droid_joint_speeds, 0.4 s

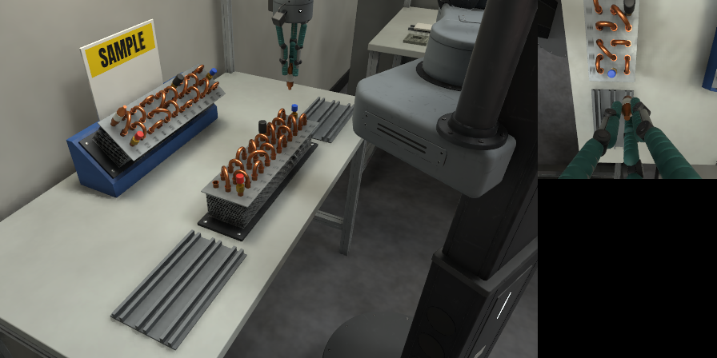R joints 56 -69 45 92 -13 49 21, 554 -37 223, 1 0 -100, 35 94 0, 18. Torso joints 871. Base. Camera -292 692 678, 64 -49 -60, -61 -79 0

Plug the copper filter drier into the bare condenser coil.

[-0.17, -0.39, -0.13, 0.24, 0.07, -0.12, 0.57, 1.00, 0.000, 0.000, 0.000, 0.000]
